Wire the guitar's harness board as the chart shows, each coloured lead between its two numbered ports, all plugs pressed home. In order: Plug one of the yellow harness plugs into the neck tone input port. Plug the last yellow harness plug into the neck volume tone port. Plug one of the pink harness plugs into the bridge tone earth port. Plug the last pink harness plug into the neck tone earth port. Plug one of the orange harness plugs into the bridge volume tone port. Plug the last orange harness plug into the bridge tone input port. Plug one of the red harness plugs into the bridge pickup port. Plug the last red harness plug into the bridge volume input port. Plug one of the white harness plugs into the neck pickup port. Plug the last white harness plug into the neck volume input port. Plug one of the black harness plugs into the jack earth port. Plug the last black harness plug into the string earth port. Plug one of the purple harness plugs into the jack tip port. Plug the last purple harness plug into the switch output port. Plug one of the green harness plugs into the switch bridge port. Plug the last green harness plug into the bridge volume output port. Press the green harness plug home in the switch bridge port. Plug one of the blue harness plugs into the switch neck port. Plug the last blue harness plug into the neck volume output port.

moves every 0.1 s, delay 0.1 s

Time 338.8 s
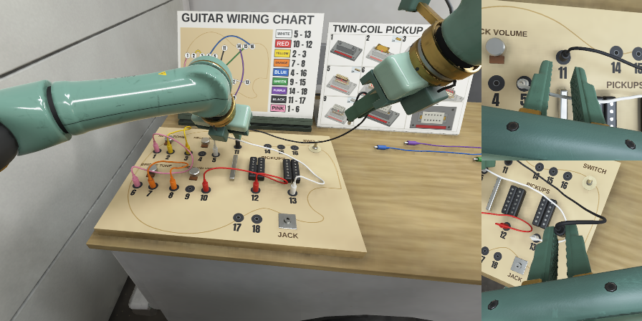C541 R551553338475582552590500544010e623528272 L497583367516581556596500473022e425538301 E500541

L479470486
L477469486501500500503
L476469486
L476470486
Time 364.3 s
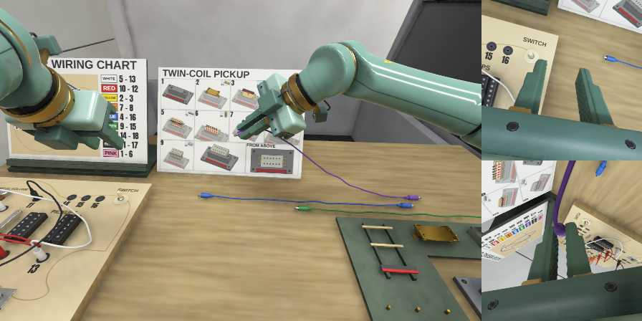C534 R503559362431566529527560425010e600537306 L444554340502579561600500497032e388524260 E486534

R498474493514492492500
R498474492514492492500
R497474492513492492500
R497475492513492492500
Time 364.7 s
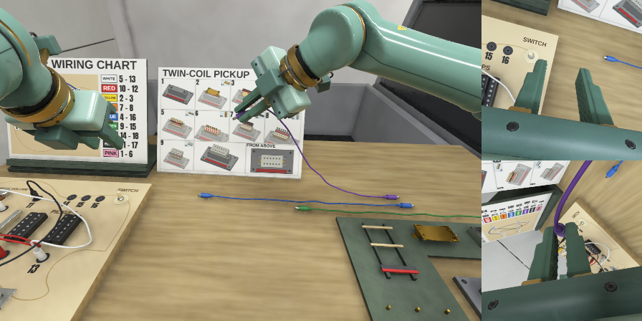C534 R502547359435568535543570443010e599530306 L444554340502579561600500497032e388524260 E486534

R496475492514492492500
R496475491514492491500
R496475490514492491500
R495474490513492491500
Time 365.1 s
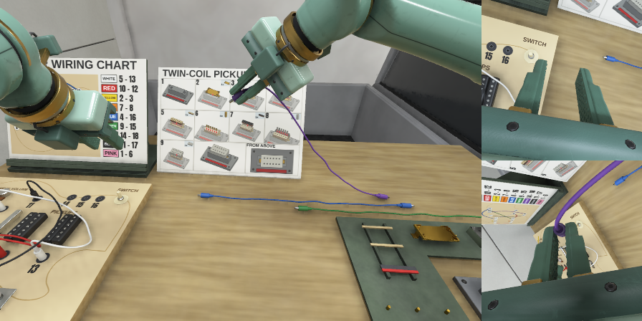C534 R500537356440568541558573464010e596522305 L444554340502579561600500497032e388524260 E486534

R495474491513493491500
R495475490514493491500
R495474490514493490500
R494473490514493490500
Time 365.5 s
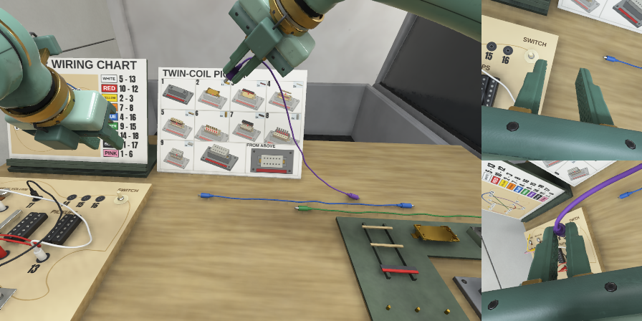C534 R498526352444567548571569486010e594514303 L444554340502579561600500497032e388524260 E486534

R494473490514494490500
R494473490514495490500
R495472490514495490500
R494472489514495490500
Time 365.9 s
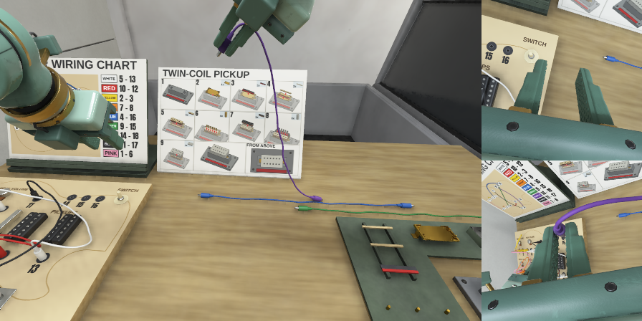C534 R495514348449564558581558506010e589505300 L444554340502579561600500497032e388524260 E486534

R494473489513495491500
R494474489513496491500
R495475489513496490500
R494476489513497490500
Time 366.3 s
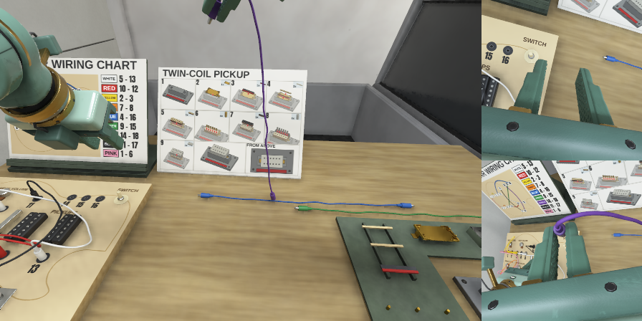C534 R493503343454559567588543523010e585497295 L444554340502579561600500497032e388524260 E486534

R494477488513497490500
R494477488512497490500
R495479488511497491500
R494481489510498492500
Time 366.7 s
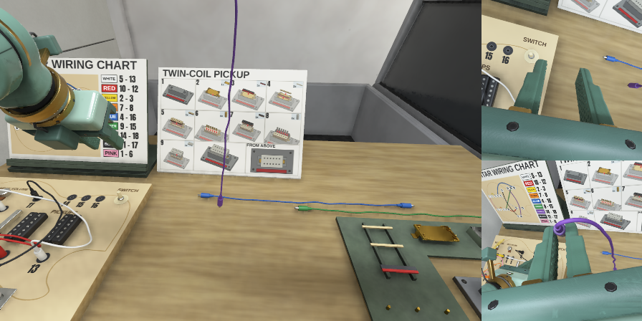C534 R490493339459553575591524533010e581489290 L444554340502579561600500497032e388524260 E486534

R495484490509498493500
R495487491508498493500e493494495
R497490492506498494500
R497491493505499495500
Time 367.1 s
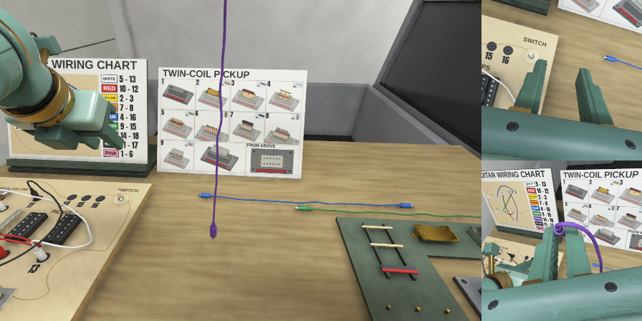C534 R488487335462547580592509538010e578485286 L444554340502579561600500497032e388524260 E486534

R497492493504499496500
R497494493504499497500
R498496495503499497500e497499499
R499497496502500498500
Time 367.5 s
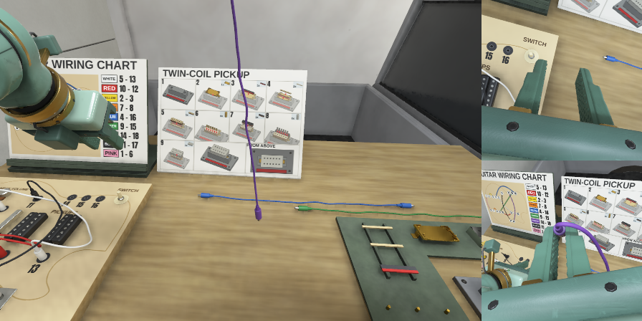C534 R487484332464544582592502540010e576483284 L444554340502579561600500497032e388524260 E486534

R499498498
hold
hold
hold
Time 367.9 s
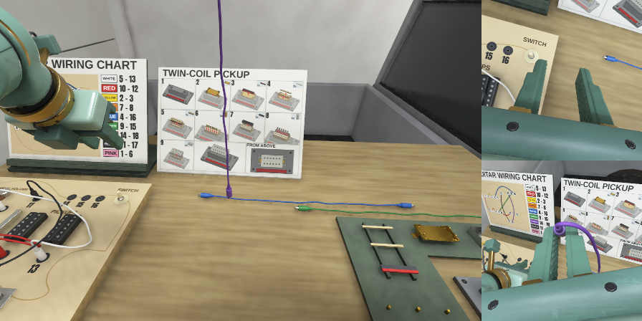C534 R486484332464544582592500540010e575482283 L444554340502579561600500497032e388524260 E486534

hold
hold
hold
hold
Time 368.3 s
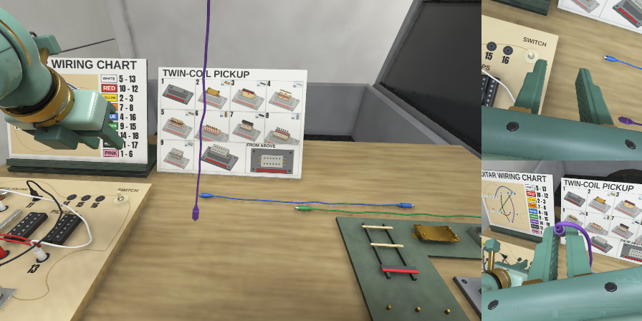C534 R486484332464544582592500540010e575482283 L444554340502579561600500497032e388524260 E486534

hold
hold
hold
hold
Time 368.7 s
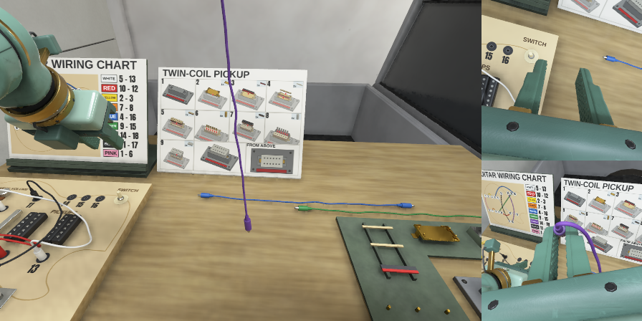C534 R486484332464544582592500540010e575482283 L444554340502579561600500497032e388524260 E486534

hold
hold
hold
hold
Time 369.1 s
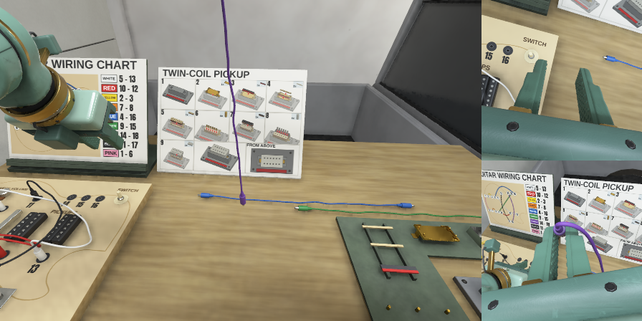C534 R486484332464544582592500540010e575482283 L444554340502579561600500497032e388524260 E486534

hold
hold
hold
hold
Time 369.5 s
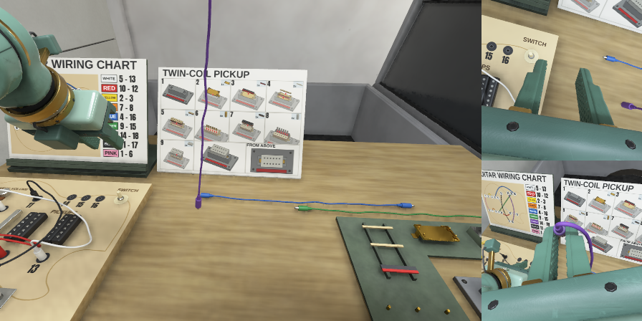C534 R486484332464544582592500540010e575482283 L444554340502579561600500497032e388524260 E486534

hold
hold
hold
hold
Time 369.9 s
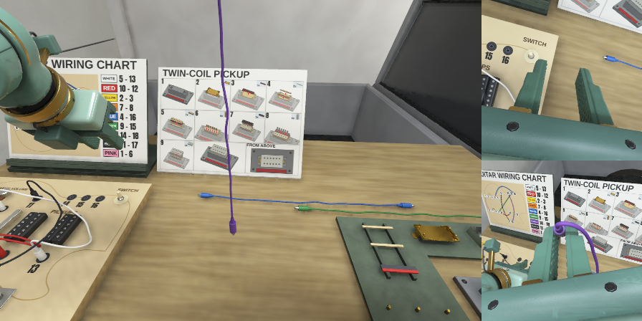C534 R486484332464544582592500540010e575482283 L444554340502579561600500497032e388524260 E486534

hold
hold
hold
hold
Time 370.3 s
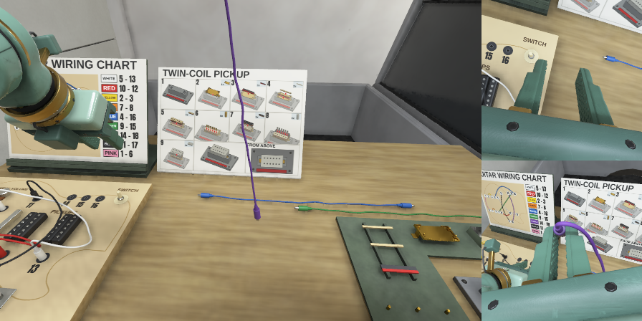C534 R486484332464544582592500540010e575482283 L444554340502579561600500497032e388524260 E486534

hold
hold
hold
hold
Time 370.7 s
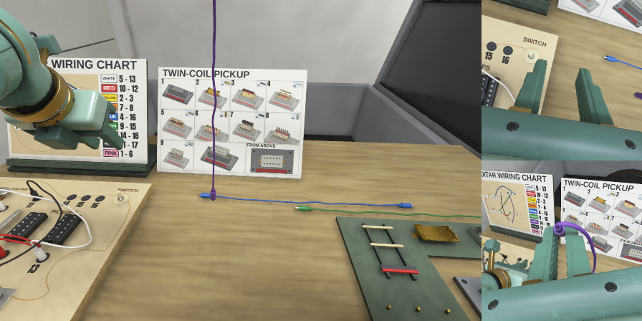C534 R486484332464544582592500540010e575482283 L444554340502579561600500497032e388524260 E486534

hold
hold
hold
hold
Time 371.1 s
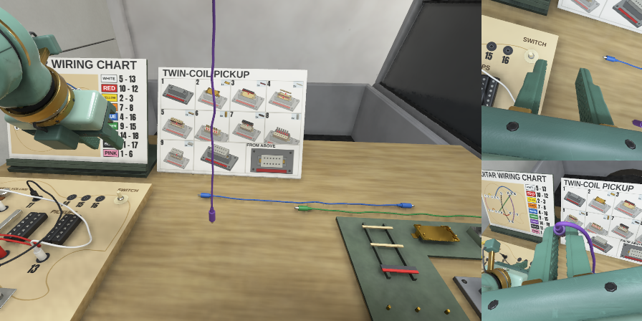C534 R486484332464544582592500540010e575482283 L444554340502579561600500497032e388524260 E486534

hold
hold
hold
hold
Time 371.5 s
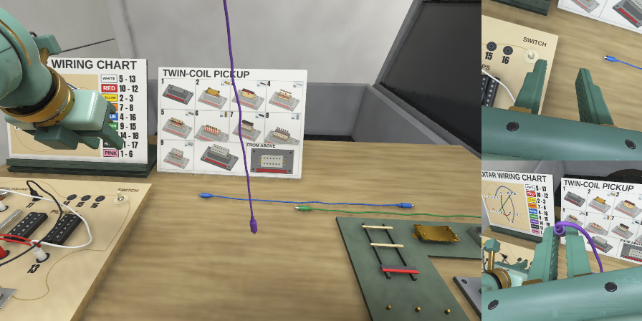C534 R486484332464544582592500540010e575482283 L444554340502579561600500497032e388524260 E486534

hold
hold
hold
hold
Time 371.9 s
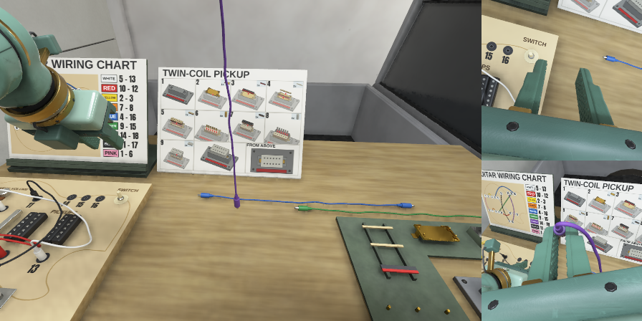C534 R486484332464544582592500540010e575482283 L444554340502579561600500497032e388524260 E486534

hold
hold
hold
hold
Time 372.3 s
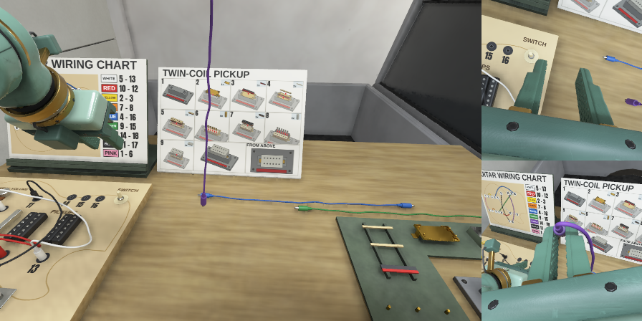C534 R486484332464544582592500540010e575482283 L444554340502579561600500497032e388524260 E486534

hold
hold
hold
hold
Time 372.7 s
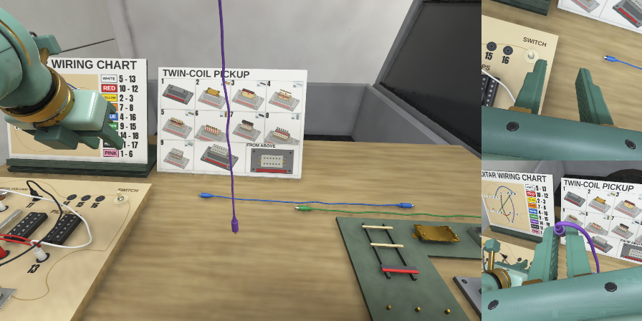C534 R486484332464544582592500540010e575482283 L444554340502579561600500497032e388524260 E486534

hold
hold
hold
hold
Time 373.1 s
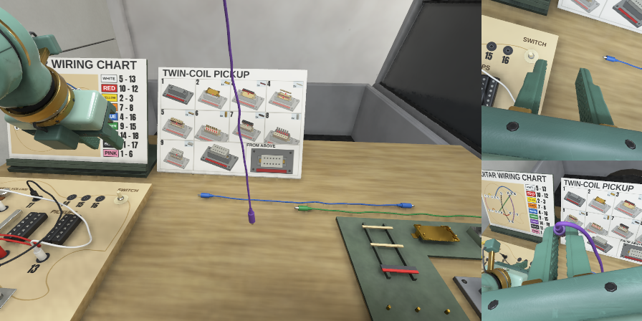C534 R486484332464544582592500540010e575482283 L444554340502579561600500497032e388524260 E486534

hold
hold
hold
hold
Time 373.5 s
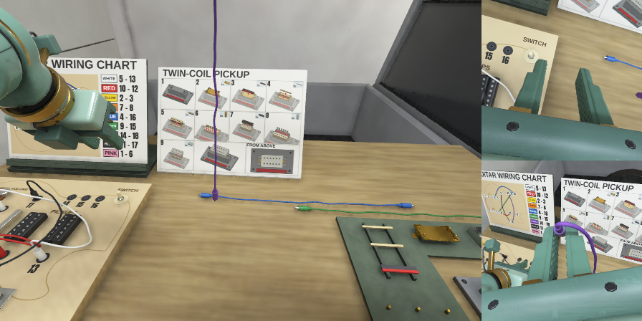C534 R486484332464544582592500540010e575482283 L444554340502579561600500497032e388524260 E486534

hold
hold
hold
hold
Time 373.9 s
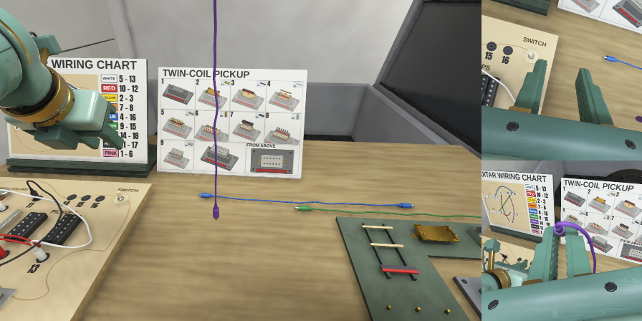C534 R486484332464544582592500540010e575482283 L444554340502579561600500497032e388524260 E486534

hold
hold
hold
hold
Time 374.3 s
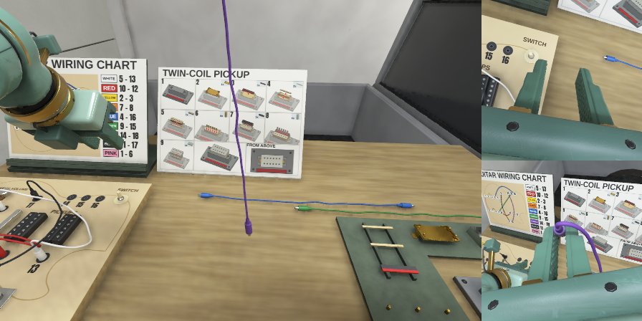C534 R486484332464544582592500540010e575482283 L444554340502579561600500497032e388524260 E486534

hold
hold
hold
hold
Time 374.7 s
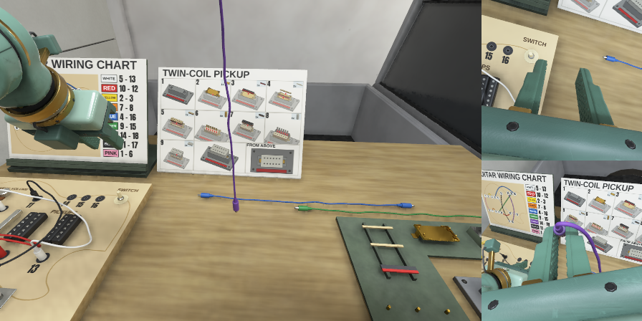C534 R486484332464544582592500540010e575482283 L444554340502579561600500497032e388524260 E486534

hold
hold
hold
hold
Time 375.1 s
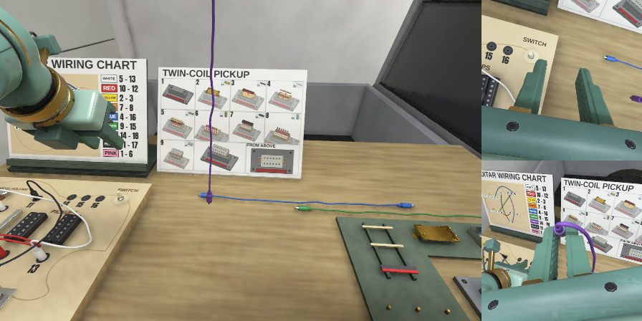C534 R486484332464544582592500540010e575482283 L444554340502579561600500497032e388524260 E486534

hold
hold
hold
hold
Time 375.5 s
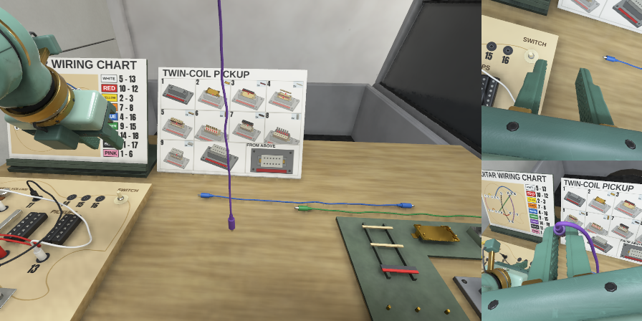C534 R486484332464544582592500540010e575482283 L444554340502579561600500497032e388524260 E486534

hold
hold
hold
hold
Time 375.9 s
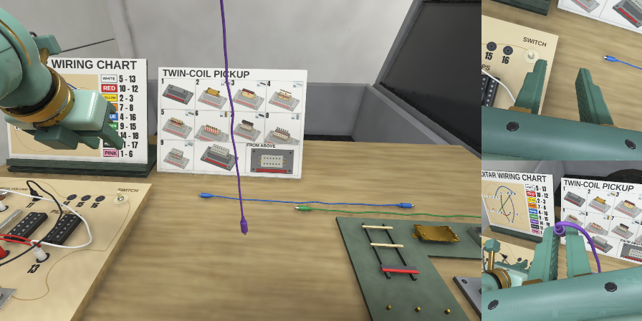C534 R486484332464544582592500540010e575482283 L444554340502579561600500497032e388524260 E486534

hold
hold
hold
hold
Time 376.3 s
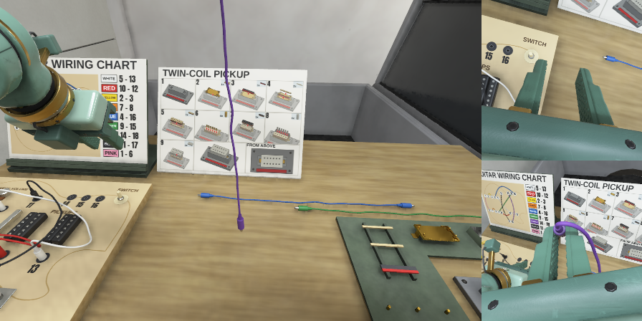C534 R486484332464544582592500540010e575482283 L444554340502579561600500497032e388524260 E486534

hold
hold
hold
hold
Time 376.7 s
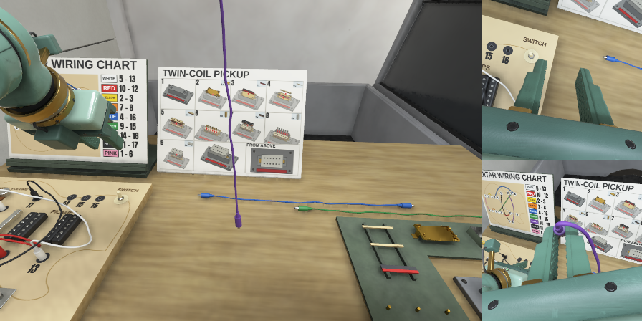C534 R486484332464544582592500540010e575482283 L444554340502579561600500497032e388524260 E486534

hold
hold
hold
hold
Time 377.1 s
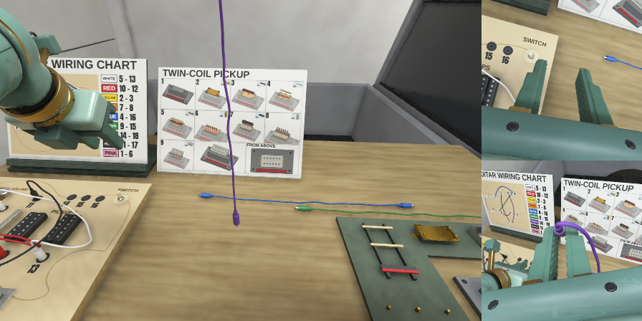C534 R486484332464544582592500540010e575482283 L444554340502579561600500497032e388524260 E486534

hold
hold
hold
hold
